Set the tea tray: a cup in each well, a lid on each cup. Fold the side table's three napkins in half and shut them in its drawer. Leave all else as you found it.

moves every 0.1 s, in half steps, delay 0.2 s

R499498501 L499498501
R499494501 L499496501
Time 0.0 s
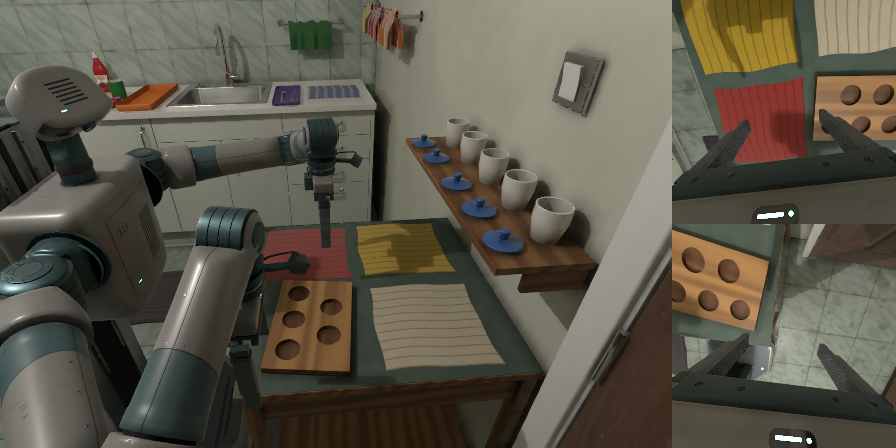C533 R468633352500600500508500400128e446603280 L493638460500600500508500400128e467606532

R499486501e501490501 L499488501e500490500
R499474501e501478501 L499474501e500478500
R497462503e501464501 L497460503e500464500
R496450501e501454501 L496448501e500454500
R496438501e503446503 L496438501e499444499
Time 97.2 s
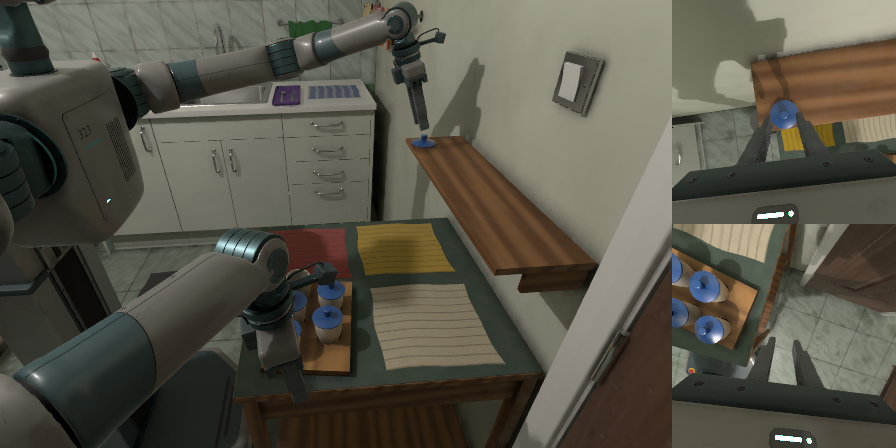C533 R486634343514599503525500403032e430558270 L561581505530595502507500400045e465541535

L506520500500498497496
L511532500501500499496
L514540500
L516540502500500500496
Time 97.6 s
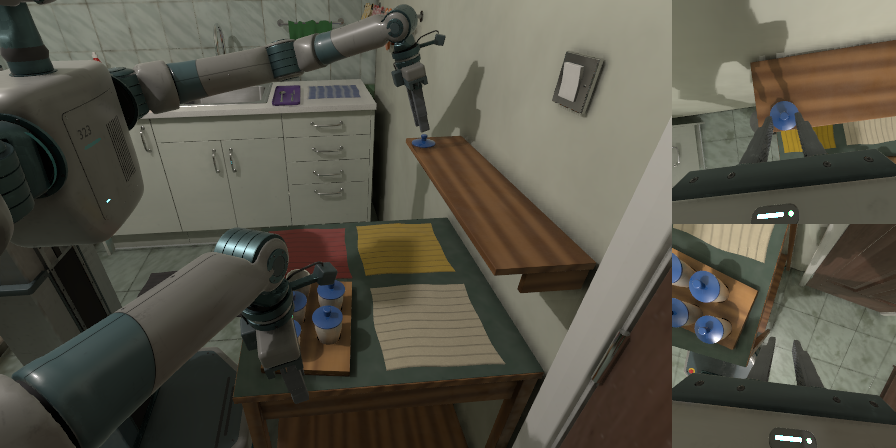C533 R486634343514599503525500403032e430558270 L563584505531595502508500400038e465543535

L514534503
L510520502
hold
L499502501501500499500
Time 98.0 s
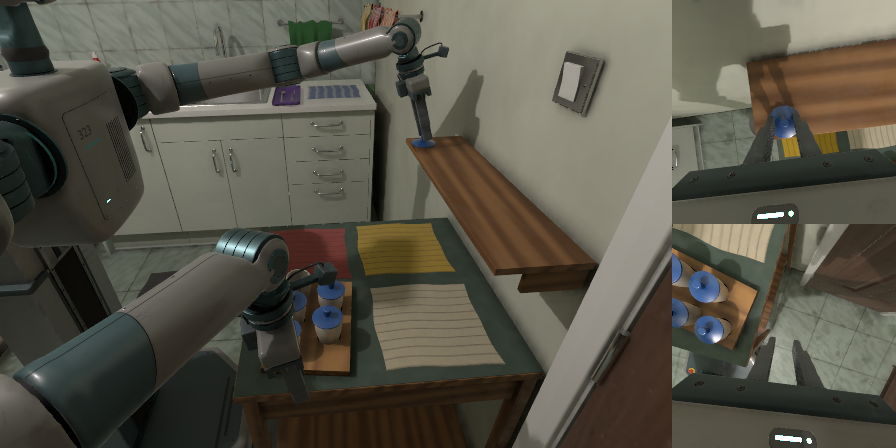C533 R486634343514599503525500403032e430558270 L565590505531595502508500400034e467546533

hold
hold
hold
L497498503500500500496
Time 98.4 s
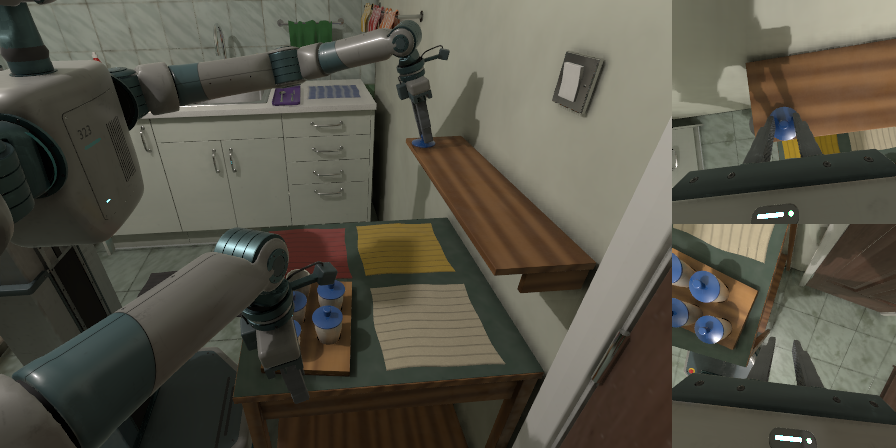C533 R486634343514599503525500403032e430557270 L566591505531595503508501400034e467546533

hold
L497498503500500500496
hold
L497498500499500499496
hold
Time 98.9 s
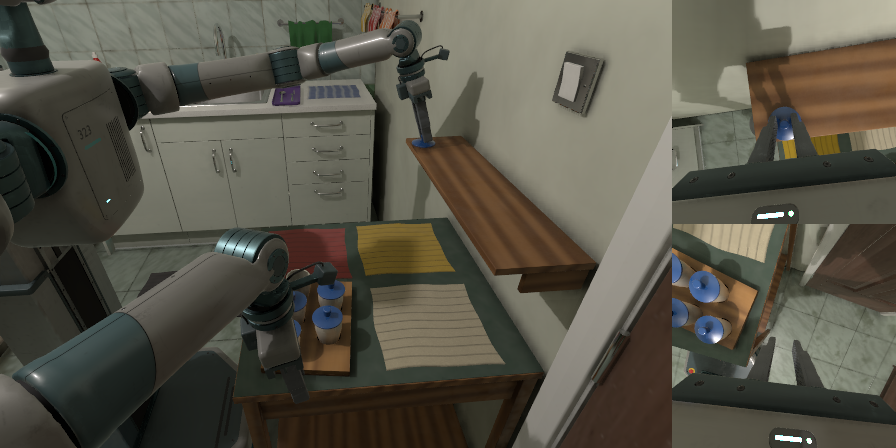C533 R486634343514599503525500403032e430557270 L566591505531595503508501400026e467546533

L497498500500500500496
hold
L497498503500500500496
hold
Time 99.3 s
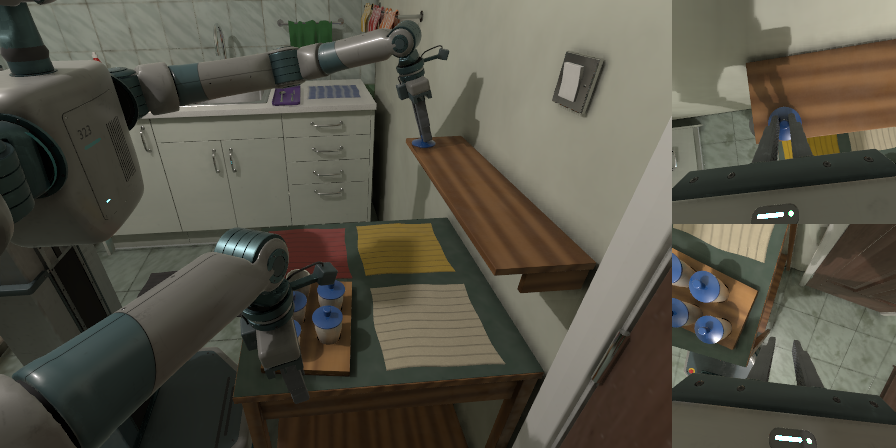C533 R486634343514599503525500403032e430557270 L566591505532595503508500400018e467546533

L497498503500500500496
hold
hold
hold
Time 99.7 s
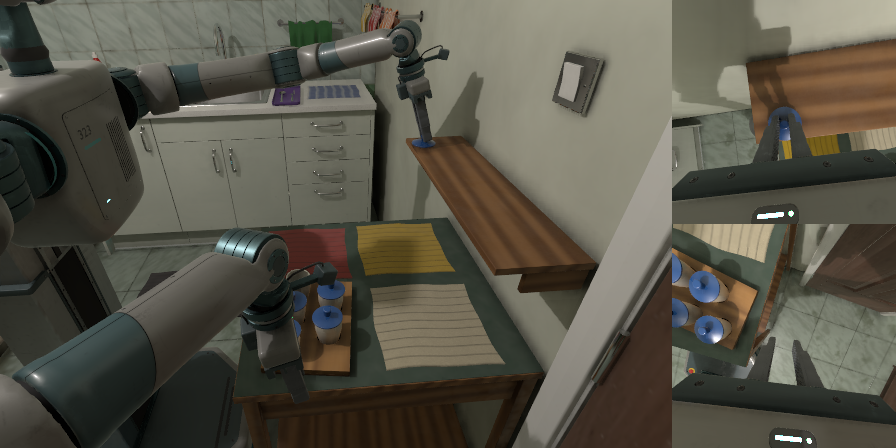C533 R486634343514599503525500403032e430557270 L566591505531595503508500400017e467546533

L496484501
L493470498
L483454491
L468450478499502499500
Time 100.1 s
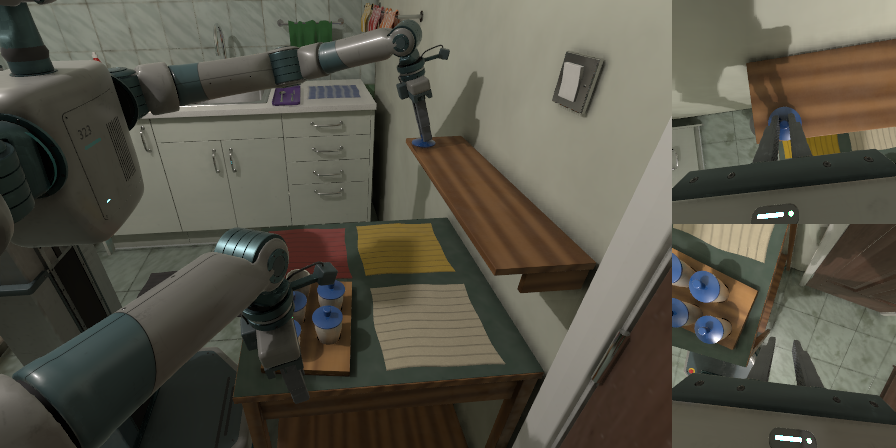C533 R486634343514599503525500403032e430558270 L566589505531595503508501400017e467546533

L444460456499506499500e490486521
L424478435500510500500e484494529
L408494419499512501500
L403502413500512503500
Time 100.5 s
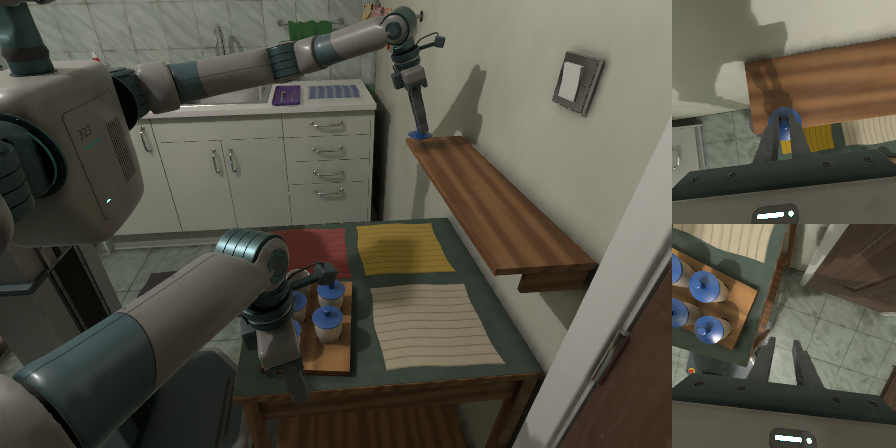C533 R486634343514599503525500403032e430557270 L559582499532595502505501400017e464543537

L402510411500512503500
L403518413499512501500
L407534414497512503500
L411546416497510503500
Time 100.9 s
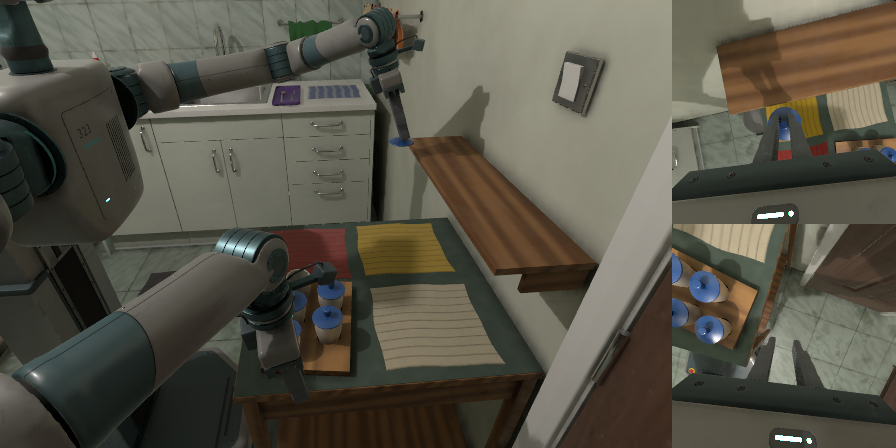C533 R486634343514599503525500403032e430557270 L543584484533595501499501400017e462545540

L413554417498510504500e506528492
L414556419500510503500
L416558420499512501500
L416558420499512501500
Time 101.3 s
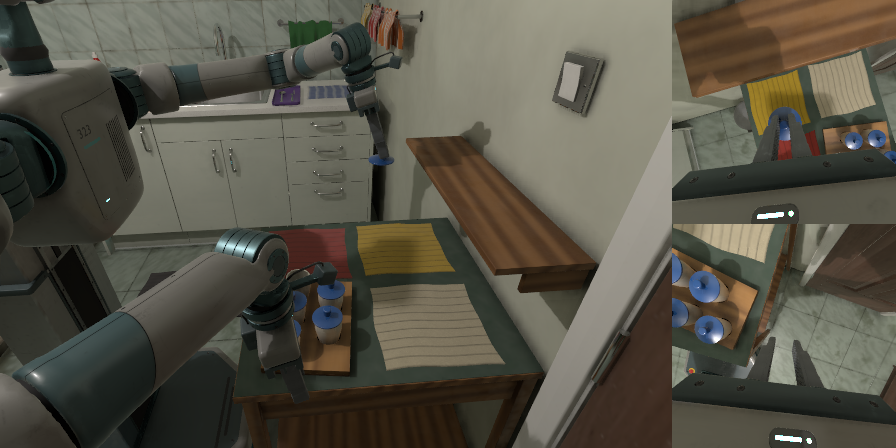C533 R486634343514599503525500403032e430558270 L529592470532595498493501400017e463550540

L416560420499512501500
L416560420499510501500
L414560422499510501500
L411558424499510501500
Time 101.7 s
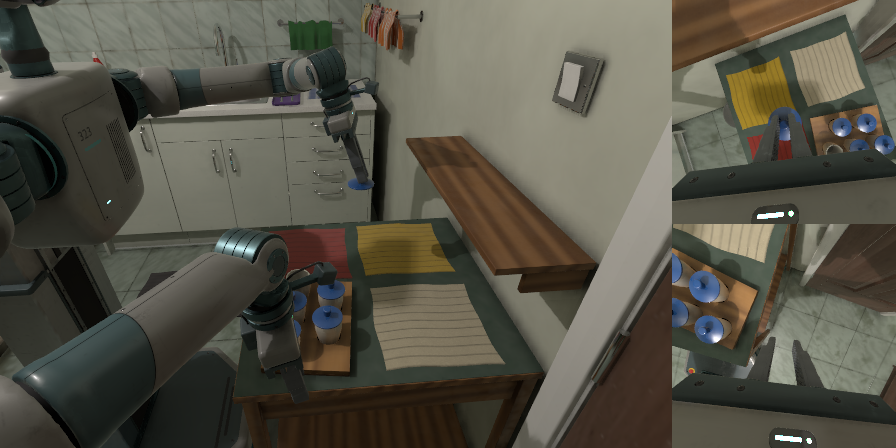C533 R486634343514599503525500403032e430558270 L515602457532595496486500401017e465556537

L411556424500510500500
L413556423500510500500
L414558422500510500500
L415560423499510501500e520540442
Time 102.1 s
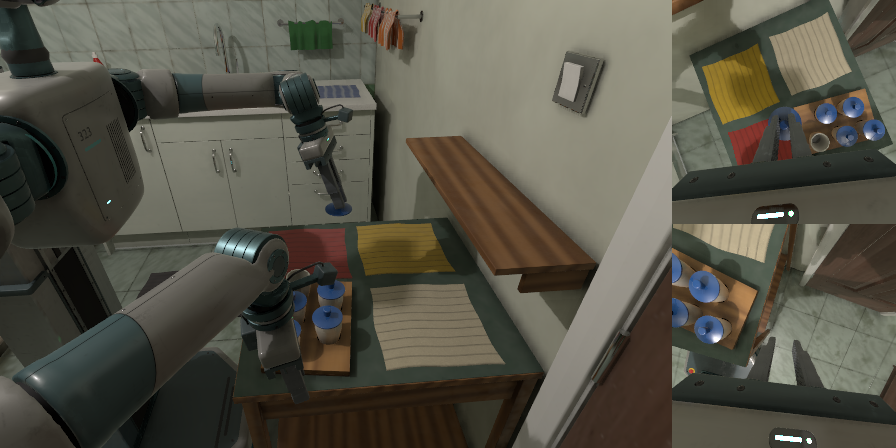C533 R486634343514599503525500403032e430558270 L501612444531595494481500402017e468563530

L421562432499510501500
L426564440499510501500
L437570452
L450574465500506500500
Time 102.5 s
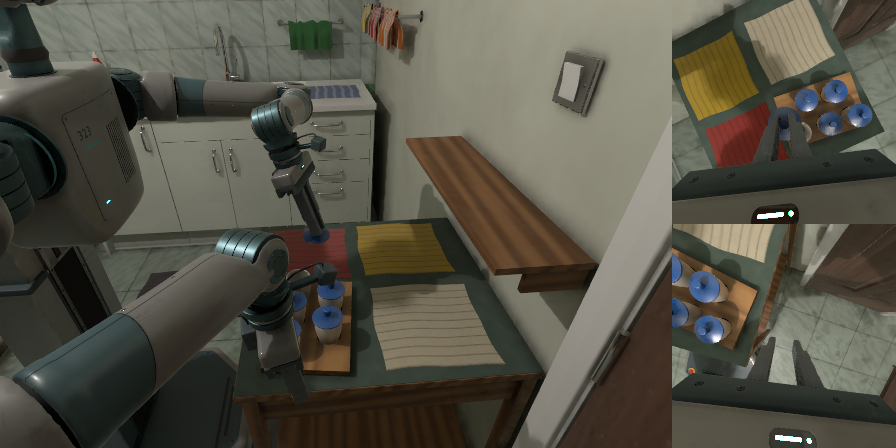C533 R486634343514599503525500403032e430558270 L488623431531595492475500403017e471570521

L462576481
L471574489
L480564497
L486550500
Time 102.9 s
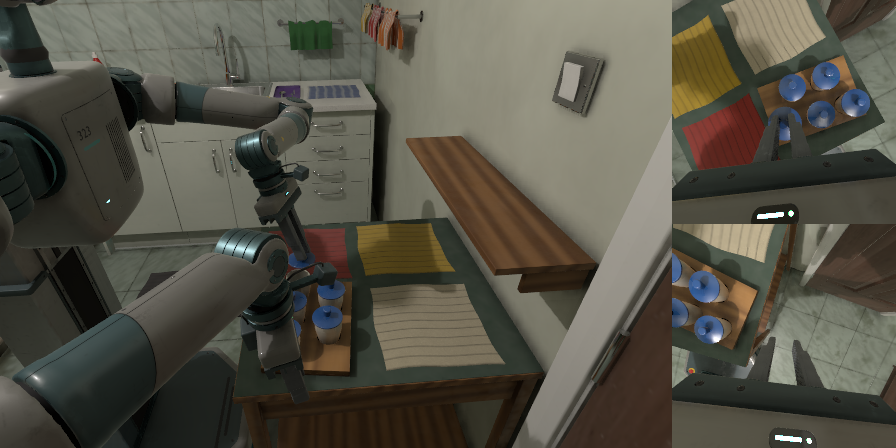C533 R486634343514599503525500403032e430558270 L481636426530595492473500404017e470579516

L490530501
hold
hold
hold
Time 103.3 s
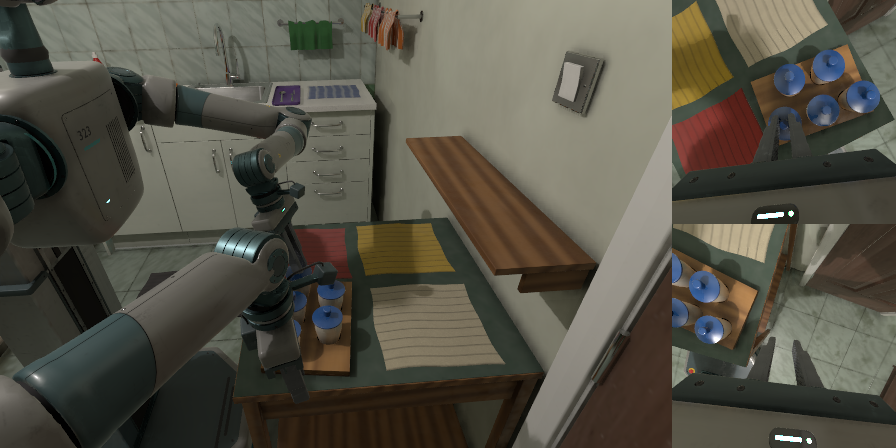C533 R486634343514599503525500403032e430558270 L479642426530595492473500404017e469584516

hold
L497498503
L497500506
L496500507
L496502507
L497500506
hold
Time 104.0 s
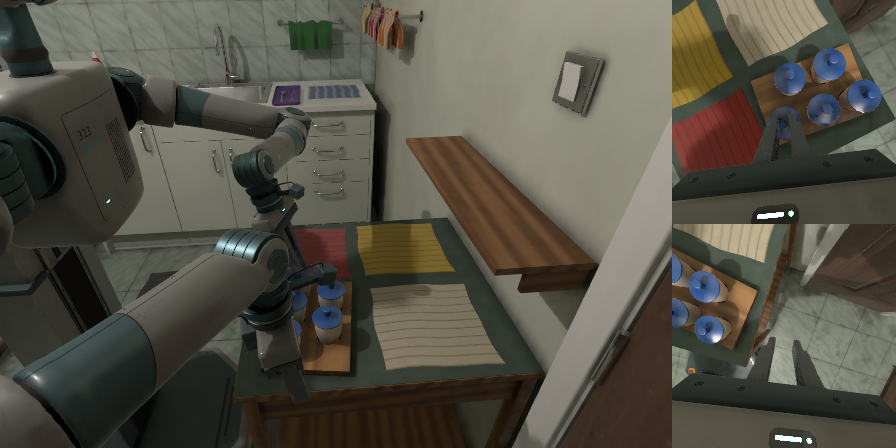C533 R486634343514599503525500403032e430558270 L479643427530595492473500404017e468584516

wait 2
L497500503
L497504503
L497506503
L497506503
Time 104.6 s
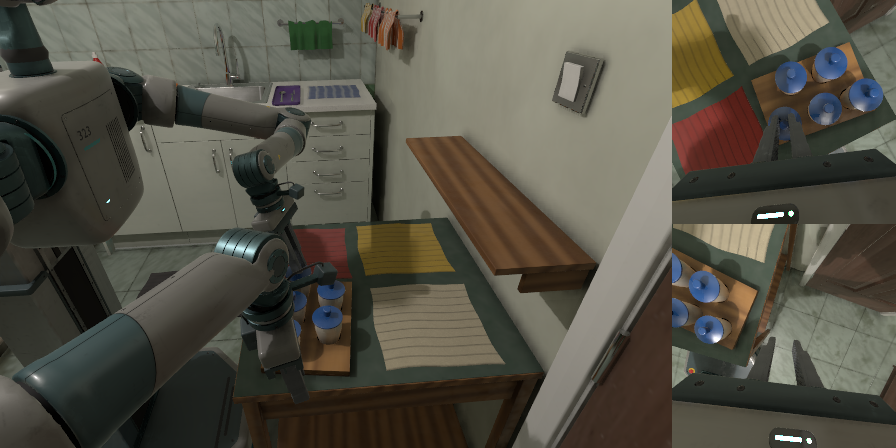C533 R486634343514599503525500403032e430558270 L479643427530595492473500404017e468585517

L497504503
L496504501
L497504500
hold
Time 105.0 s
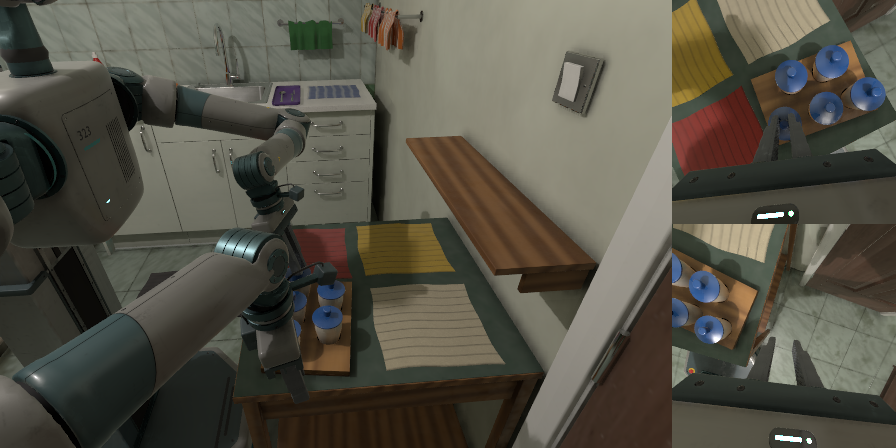C533 R486634343514599503525500403032e430558270 L479644427530595492473500404017e468586517

L499502501
L499502501
L497502503
L497504503
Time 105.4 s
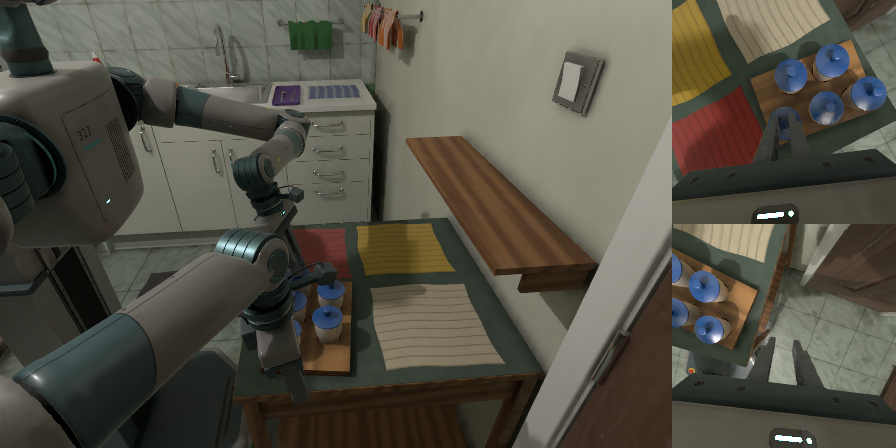C533 R486634343514599503525500403032e430558270 L479645427530595492473500404017e468586517

hold
L499504501
L499502501
L499502501
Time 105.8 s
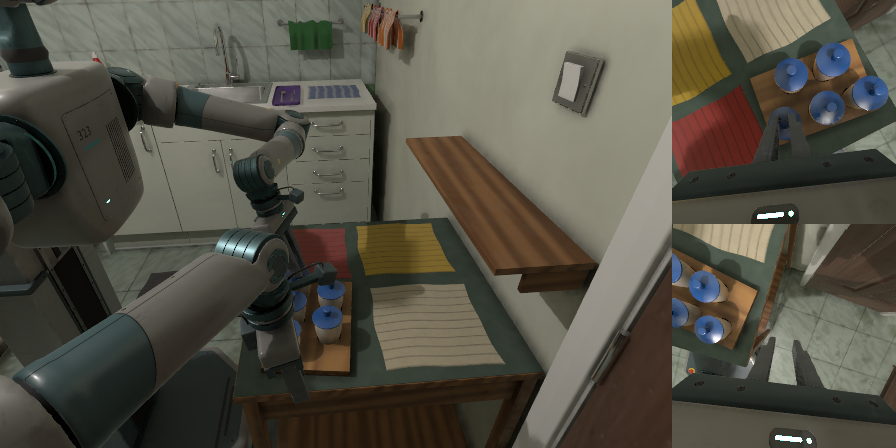C533 R486634343514599503525500403032e430558270 L479646427530595492473500404017e467587517

L499504501
L499498501
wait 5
L497498503500500500515
hold
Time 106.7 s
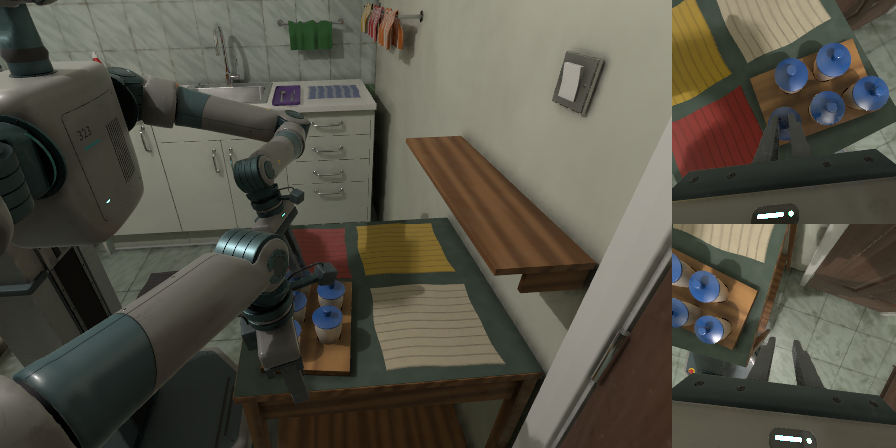C533 R486634343514599503525500403032e430558270 L479646427530595492473500404017e467587517

hold
hold
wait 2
R497498508500504500500 L499490501
R497498517500510500500 L499482501
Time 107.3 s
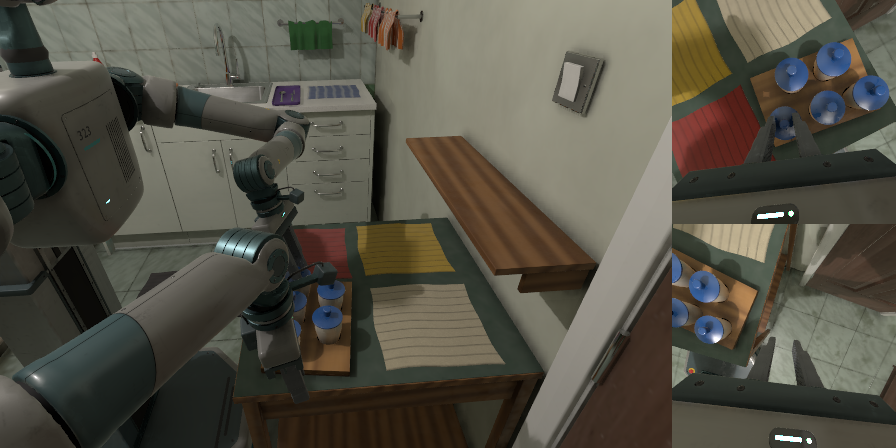C533 R486634343514599503525500403032e430558270 L479646428530595492473500404032e467587517

R498496530500518500500 L499466501
R500494541500526500500 L498456504500502500504
R500490552500532503500 L507452519500508500500
R500488561500538503500 L516458534501516501503
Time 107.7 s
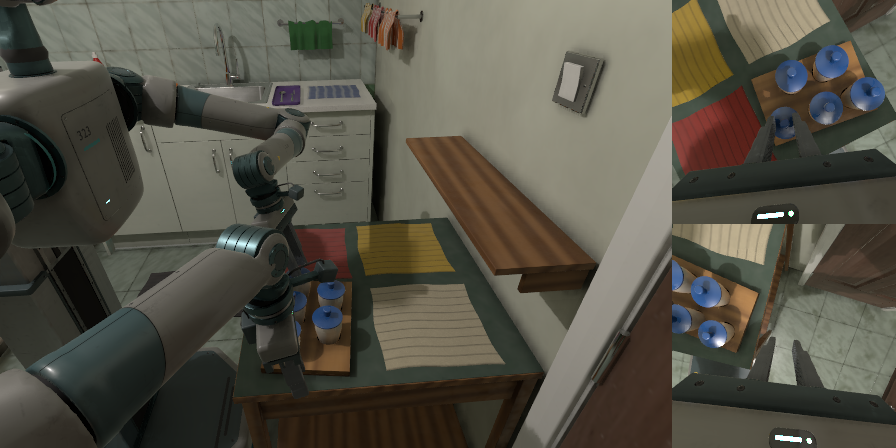C533 R486633347514599502516500401032e434558272 L479642428530595492473500404032e468584517

R500488566500540503500 L524474551501524501500
R501488568500542500500 L533486563501528501500
R503488567500542500500 L535496569501532501500
R503490567501544501500 L538500572503532503503
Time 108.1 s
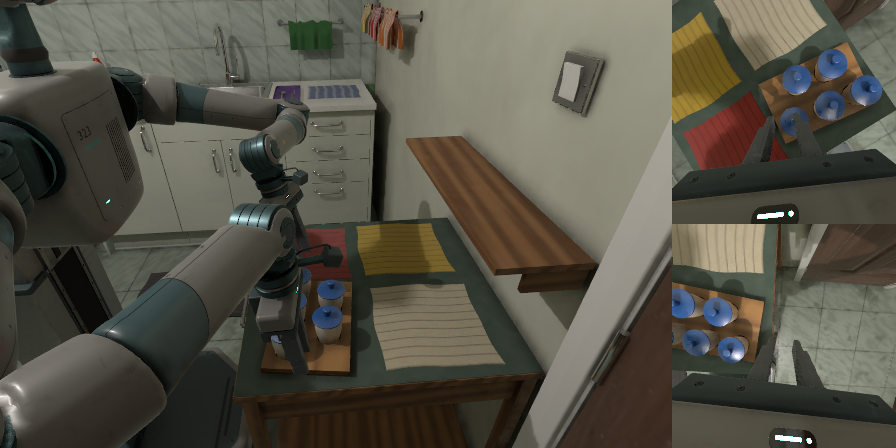C533 R486632357513599499494500400032e445559279 L482637434528595489462501408035e466579526

R503490567500544503500e567500558 L537498570503534503500
R503492567501544501500 L535498569501534501500
R503494569501542501500 L535498569501534501500
R503494572504542502500 L534498567501532501503
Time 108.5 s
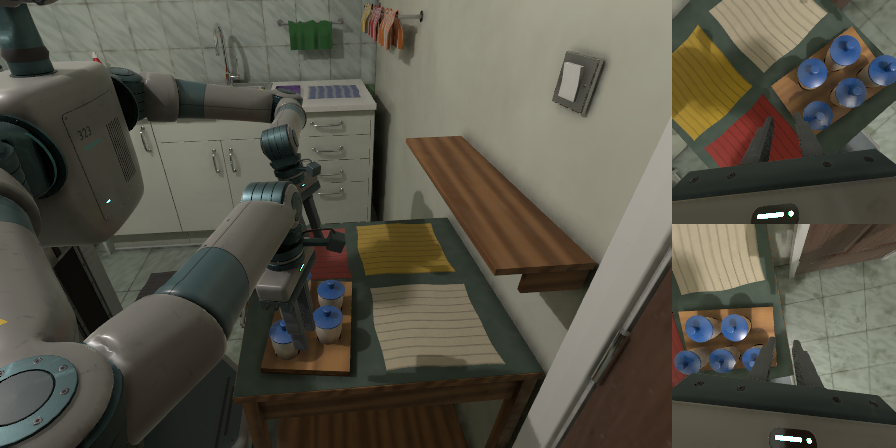C533 R487631368511599497469500405032e456560289 L489637446524596485444501417038e460575540

R503494575507542502500 L535498569501532501500
R502494578510542502500 L537498567501532501500e466476552
R501496582510542502500 L538498569501534501500
R500498583511540500503 L538498569504534502500
